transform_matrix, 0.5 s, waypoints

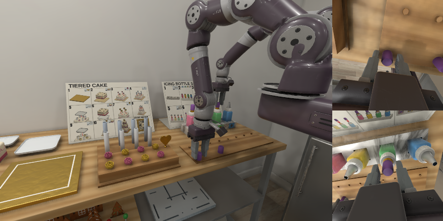R 535 -35 161, 0 0 -100, 2 -100 0, 36. L 284 259 33, -1 0 -100, 3 -100 0, 36. Base. Camera -160 608 376, 87 -39 -29, -40 -92 3
right matrix: 1.000 0.024 0.003 0.535 0.024 -1.000 0.000 -0.035 0.003 0.000 -1.000 0.161; gripper: 0.036
left matrix: 1.000 0.028 -0.006 0.284 0.028 -1.000 -0.002 0.259 -0.006 0.002 -1.000 0.033; gripper: 0.036
base: 0.000 0.000 0.000

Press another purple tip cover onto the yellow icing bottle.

right matrix: 1.000 0.024 0.002 0.501 0.024 -1.000 0.000 -0.008 0.002 0.000 -1.000 0.175
left matrix: 1.000 0.028 0.003 0.283 0.028 -1.000 -0.003 0.258 0.003 0.003 -1.000 0.030; gripper: 0.000
